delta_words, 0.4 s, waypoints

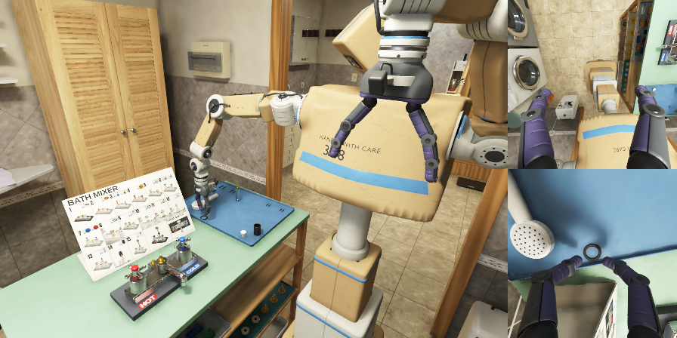R -228 710 1120, 0 100 1, 62 0 -79, 30, tips 0 -24 146, 0 23 146. L 200 164 410, -1 100 -1, -78 0 63, 126, tips 0 75 146, 0 -74 147. Base. Camera 759, 0 40 91, 100 -1 0

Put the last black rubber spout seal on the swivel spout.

R down 26 away 1 close 1i500500500 L right 0 B500500500
